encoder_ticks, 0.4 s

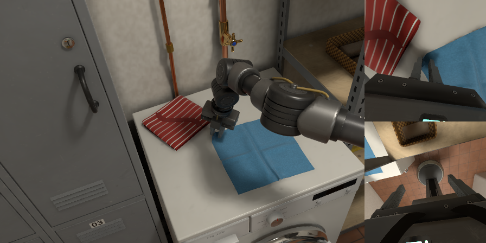R joints 157 -2 -115 96 -50 64 -164, 386 13 370, 0 0 -100, 0 -100 0, 110. L joints 102 48 -124 55 -64 13 -123, 621 595 22, 18 11 -98, -67 -71 -20, 18. Torso joints 673. Camera -150 863 918, 69 -14 -71, -32 -94 -13
3835,2026,742,3138,1476,2772,185,110,3207,2596,640,2676,1319,2190,648,18,673

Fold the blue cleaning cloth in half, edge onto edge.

3835,2026,741,3138,1476,2772,185,110,3201,2588,636,2656,1322,2200,641,18,673
